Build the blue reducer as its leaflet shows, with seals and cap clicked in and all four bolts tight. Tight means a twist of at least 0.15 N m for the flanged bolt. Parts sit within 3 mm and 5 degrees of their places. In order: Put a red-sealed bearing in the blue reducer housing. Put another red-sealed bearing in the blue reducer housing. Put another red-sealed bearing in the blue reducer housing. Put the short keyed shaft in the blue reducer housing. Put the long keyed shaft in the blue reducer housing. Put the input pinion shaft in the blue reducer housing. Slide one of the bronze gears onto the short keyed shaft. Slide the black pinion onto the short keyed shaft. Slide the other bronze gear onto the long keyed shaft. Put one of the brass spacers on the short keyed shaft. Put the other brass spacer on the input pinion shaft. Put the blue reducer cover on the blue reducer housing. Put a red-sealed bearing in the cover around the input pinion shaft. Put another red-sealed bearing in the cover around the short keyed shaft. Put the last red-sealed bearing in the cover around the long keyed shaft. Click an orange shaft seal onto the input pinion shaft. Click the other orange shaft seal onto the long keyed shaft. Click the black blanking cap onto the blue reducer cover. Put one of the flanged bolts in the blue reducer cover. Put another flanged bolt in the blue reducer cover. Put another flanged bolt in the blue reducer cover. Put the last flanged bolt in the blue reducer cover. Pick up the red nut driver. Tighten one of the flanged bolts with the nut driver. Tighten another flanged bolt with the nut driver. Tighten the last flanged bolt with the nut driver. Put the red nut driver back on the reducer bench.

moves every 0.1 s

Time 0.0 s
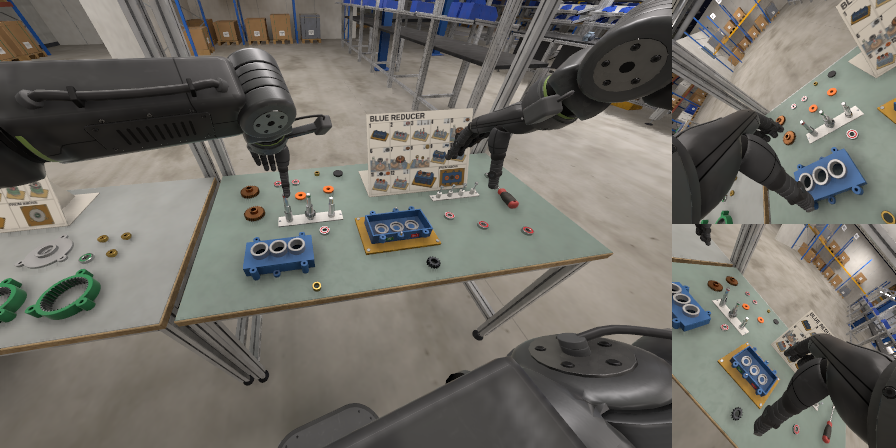C546 R560555338500600500465500594081t513490603i518589604m503589605r489590602l476588586e615518258 L473567347500600500535500406081t513510603i518411604m503410605r489410602l476412586e420522279 E480545

R499499498 L499499498
R499497498 L499497498
R499492498e500493501 L499492498e501493501
R499484499e500485501 L499485499e501486501
R500476499e500478501 L500476499e501478501
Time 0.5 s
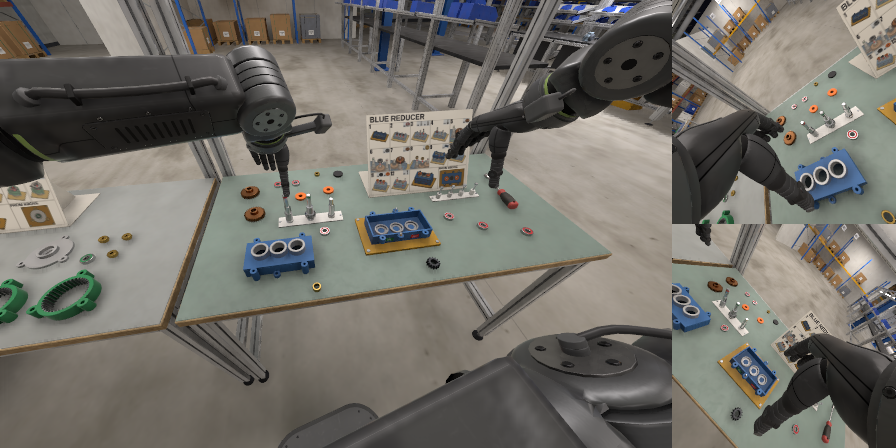C546 R560554338500600500465500594081t513490603i518589604m503589605r489590602l476588586e615518258 L473566347500600500535500406081t513510603i518411604m503410605r489410602l476412586e420522279 E480545

R500469498e500474501 L500469498e501474500
R499467498e500472501 L500467498e501472500
R499469498e500472501 L499469498e501472500
R499472498e500473502 L499472499e501473500
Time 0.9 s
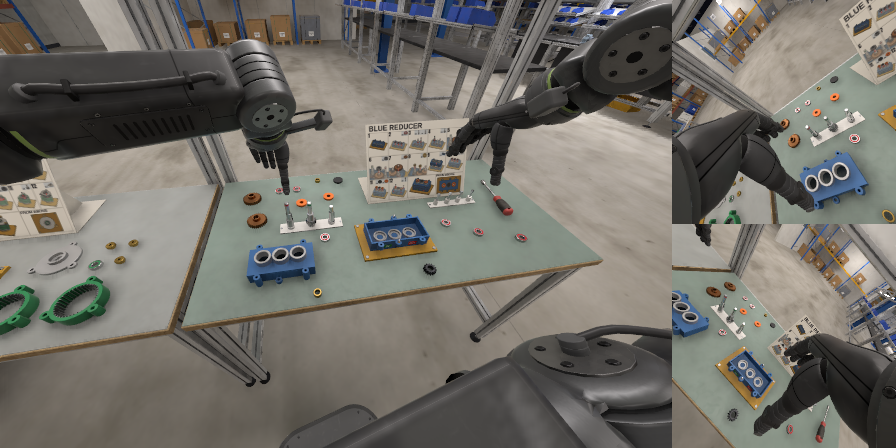C546 R560553338500600500465500594081t513490603i518589604m503589605r489590602l476588586e615518258 L473565347500600500535500406081t513510603i518411604m503410605r489410602l476412586e420521279 E480545

R499473499e500473501 L499473499e501473500
R499473499e500474501 L499473499e501474501
R500472498e500474501 L499473498e500474501
R500472498e500473501 L499472498e500474501
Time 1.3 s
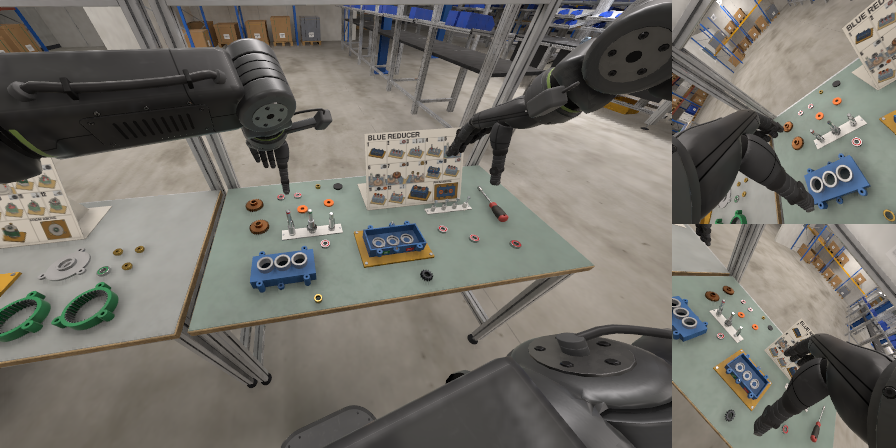C546 R560553338500600500465500594081t513490603i518589604m503589605r489590602l476588586e615517258 L473565347500600500535500406081t513510603i518411604m503410605r489410602l476412586e420521279 E480545

R499472498e500472501 L499472498e500473501
R499472498e500472501 L499471498e501472501
R499472498e500472501 L499472498e501473501
R499476498e500473501 L499476498e500474501
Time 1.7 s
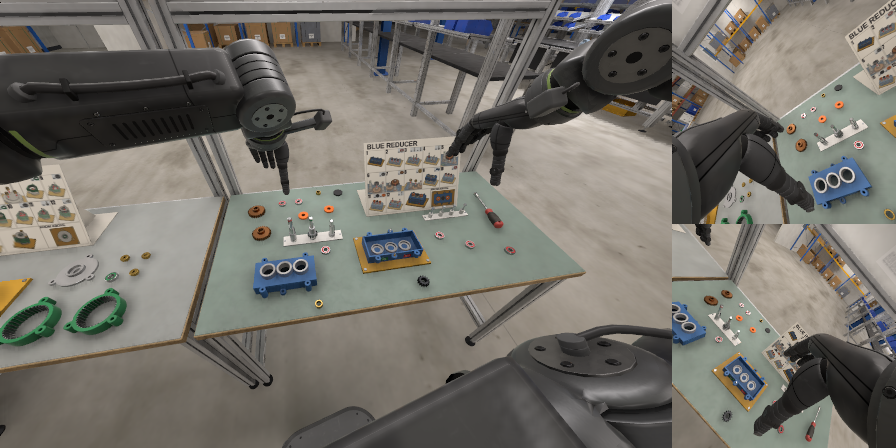C546 R560553338500600500465500594081t513490603i518589604m503589605r489590602l476588586e615518258 L473565347500600500535500406081t513510603i518411604m503410605r489410602l476412586e420521279 E480545

R499482498e501478501 L499483498e500480502
hold
hold
hold
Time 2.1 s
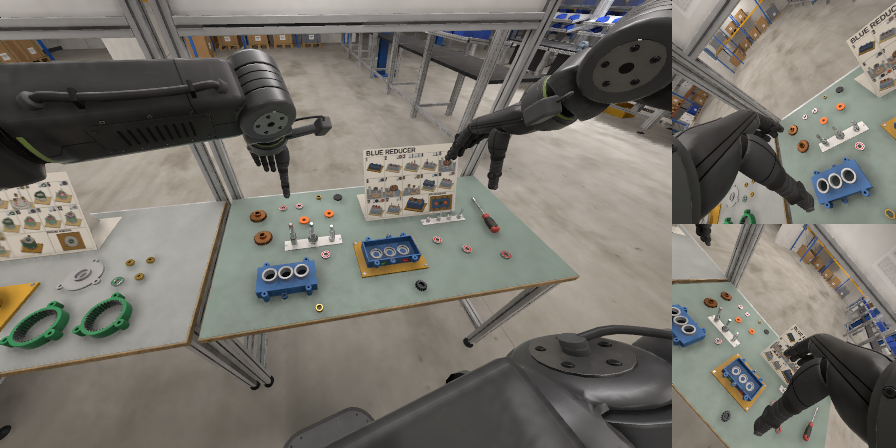C546 R560555338500600500465500594081t513490603i518589604m503589605r489590602l476588586e616518258 L473567347500600500535500406081t513510603i518411604m503410605r489410602l476412586e419522279 E480545

hold
R500499499
R502500499500501501500
R505503500500502502500e504507500
R509507501500503505500e508516500
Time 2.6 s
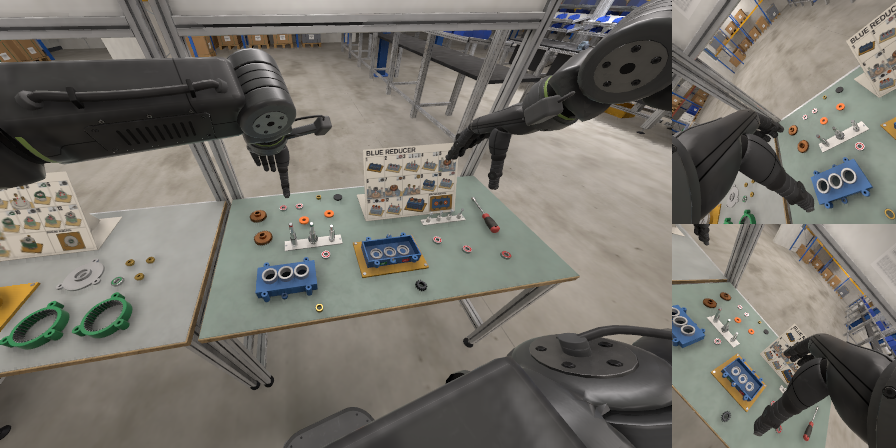C546 R561555338499600500466500594081t513490603i518589604m503589605r489590602l476588586e616519258 L473567347500600500535500406081t513510603i518411604m503410605r489410602l476412586e420522279 E480545

R513513503500504507500e512525500 L500499499
R515519505499505509500e515533502
R513525507499505510500e515540506
R507531509498504511500e515546511
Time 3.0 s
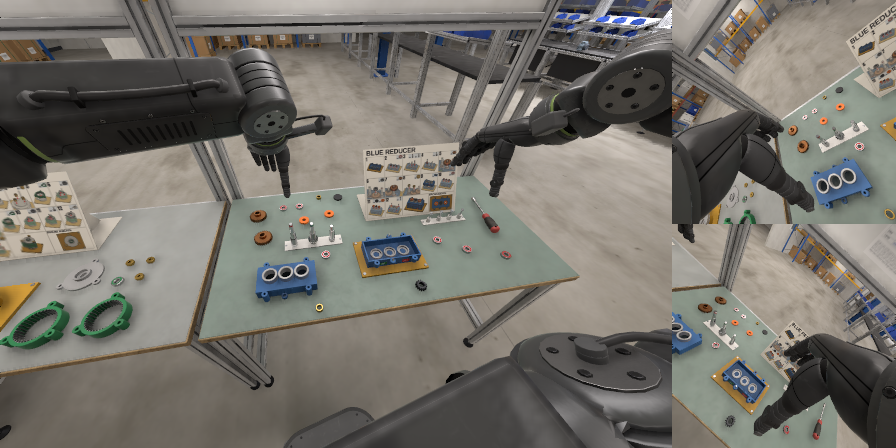C546 R565561340489599499471498596081t513490603i518589604m503589605r489590602l476588586e620528258 L473567347500600500535500406081t513510603i518411604m503410605r489410602l476412586e420522279 E480545

R499536511497502511500e513551518
R488539513497500511500e509551525
R477540514497497509500e504548532
R467538515497494506500e499542539
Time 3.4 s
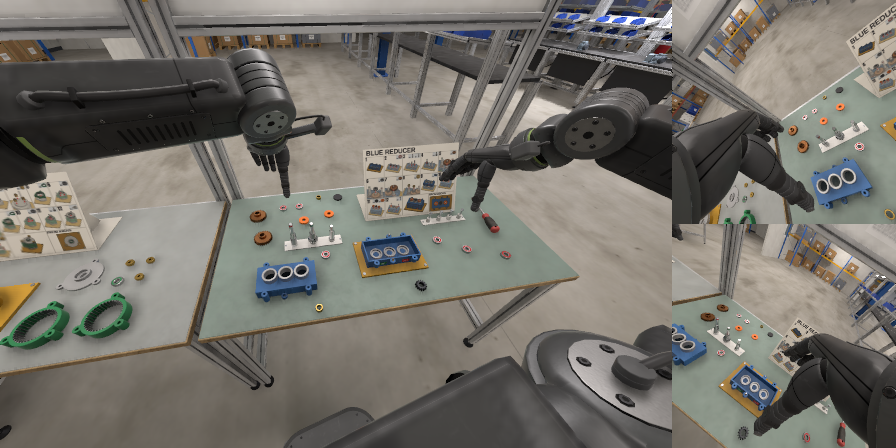C546 R563574344476597496472497596081t513490603i518589604m503589605r489590602l476588586e624545264 L473567347500600500535500406081t513510603i518411604m503410605r489410602l476412586e419522279 E480545

R459535515498492503500e494535545
R454530514499491499500e489526547 Le502502501
R453525512501490496500e485515547
R455520510503490493500e483505545
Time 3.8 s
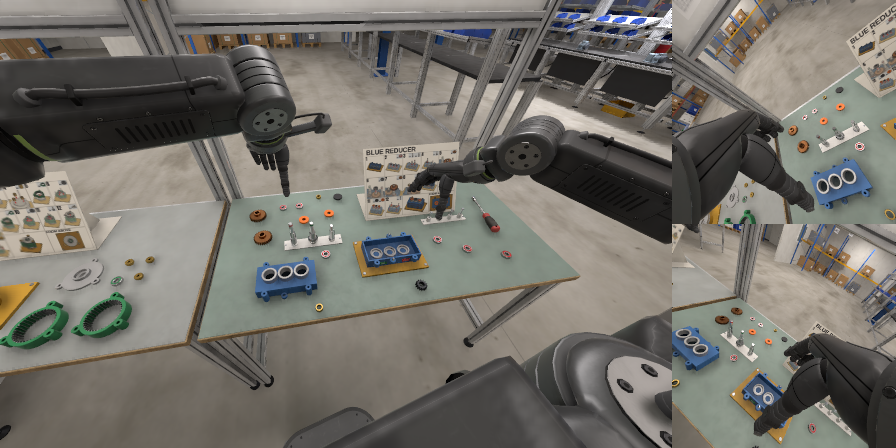C546 R549584349476597492463499593081t513490603i518589604m503590605r489590602l476588586e621554278 L473566347500600500535500406081t513510603i518411604m503410605r489410602l476412586e419522279 E480545

R460516508504490490500e482500542
R468512508505491489500e482490536 Le501499501
R476508507505493488500e483485529
R483504508506494488500e485481524
